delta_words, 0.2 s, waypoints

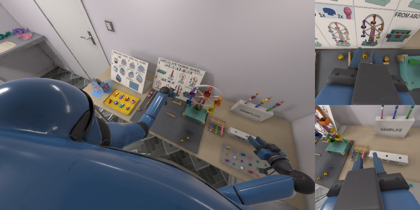R 550 605 163, 9 53 84, 99 0 -11, 33. L 142 741 601, 41 75 51, 79 -2 -61, 36. Base. Camera 823, 0 84 55, 100 0 0

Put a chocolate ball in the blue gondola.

R right 0 L left 1 down 15 away 1 tipaway 1 B500500500
